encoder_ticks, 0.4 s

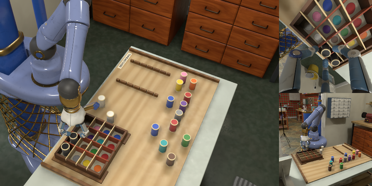R joints -19 31 -69 119 36 55 0, 360 -227 96, -1 1 -100, 35 -94 -1, 43, tips 0 -30 147, 26 15 147, -26 15 147. Torso joints 467. Base. Camera 849 -806 1172, -25 61 -75, 90 43 6
1834,2397,1262,3403,2453,2679,2044,43,0,-30,147,26,15,147,-26,15,147,467,0,0,2048

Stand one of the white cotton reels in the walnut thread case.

1604,2407,1183,3425,2477,2702,2283,43,0,-29,147,26,15,147,-25,14,147,467,0,0,2048
